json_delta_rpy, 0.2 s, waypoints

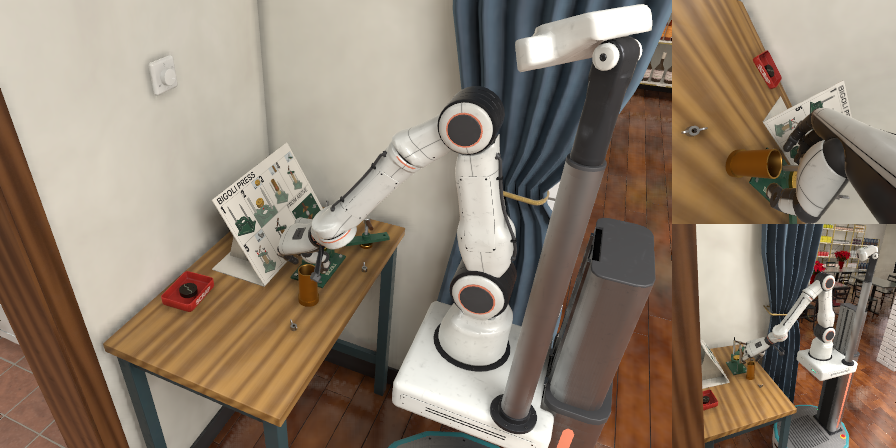R 540 -113 973, 0 -50 -87, 100 0 0, 42, tips 21 23 172, 21 110 173, 9 62 105, -14 57 94, -30 56 85. Base. Camera -30 911 1889, 36 -75 -55, -90 -43 0

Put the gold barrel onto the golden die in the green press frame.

{"arm": {"position": {"x": -0.2, "y": -1.0, "z": -23.4}, "rotation": {"roll": 0.0, "pitch": 0.1, "yaw": 0.0}, "thumb": {"thumb_x": 0.0, "thumb_y": 0.5, "thumb_z": 0.1}, "middle": {"middle_x": 0.0, "middle_y": 0.1, "middle_z": -0.5}, "ring": {"ring_x": -0.1, "ring_y": 0.0, "ring_z": 0.0}, "little": {"little_x": -0.5, "little_y": -0.1, "little_z": -0.6}}}
